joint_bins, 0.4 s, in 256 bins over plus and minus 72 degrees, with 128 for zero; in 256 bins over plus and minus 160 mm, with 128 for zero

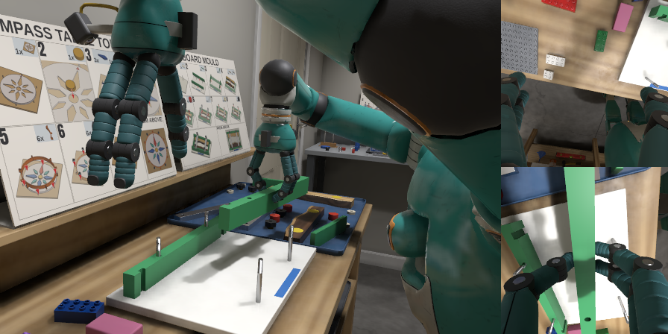R joints 113 61 -59 116 107 -102 -77, 413 -113 1007, 0 0 -100, -95 33 0, 15, tips 0 -17 144, 12 16 146, -12 16 146. L joints 133 86 -75 89 -67 115 -52, 470 337 1150, 0 0 -100, 0 -100 0, 126, tips 0 75 145, 12 -74 147, -12 -74 147. Torso joints 406. Base. Camera 298 702 1218, 19 -96 -19, -98 -20 5

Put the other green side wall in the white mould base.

134 105 123 117 123 130 131 2 128 128 128 128 128 128 128 128 128 128 128 128 128 128 128 128 255 128 128 128 128 128 128 128 128 128 128 128 128 128
